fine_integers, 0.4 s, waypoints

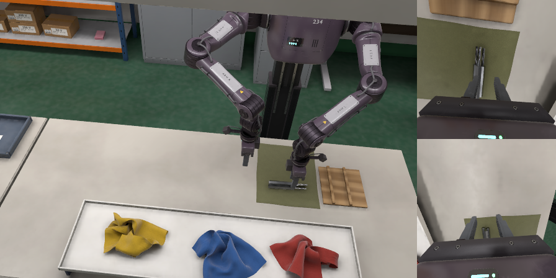R 475 -191 946, 0 0 -100, -100 -1 0, 44. L 510 13 874, 0 0 -100, 100 3 0, 35. Base. Camera 1524 -283 2130, -69 -4 -72, -9 100 3
47485,-19073,94607,-22293,22111,20,4354,50951,1293,87393,21918,22490,-30,3462,0,0,0

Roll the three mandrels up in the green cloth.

54418,-11624,89322,-22258,22143,47,3755,55407,6432,86807,22040,22322,46,3477,4,0,1
